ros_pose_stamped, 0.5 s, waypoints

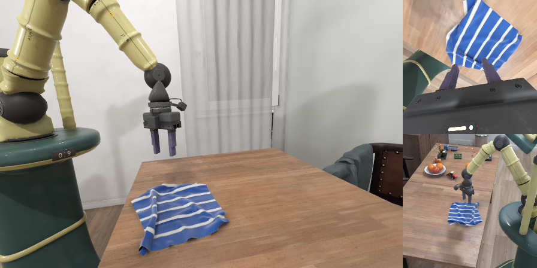R 435 227 178, 0 -1 -100, 100 9 -1, 54. Camera 847 -144 339, -57 80 -21, 82 57 -5
pose: {position: {x: 0.4346, y: 0.2270, z: 0.1779}, orientation: {x: 0.676, y: 0.737, z: -0.004, w: 0.001}}
gripper: {position: 0.0538}

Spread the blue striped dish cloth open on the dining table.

pose: {position: {x: 0.4377, y: 0.2946, z: 0.1290}, orientation: {x: 0.647, y: 0.762, z: -0.001, w: 0.002}}
gripper: {position: 0.0287}
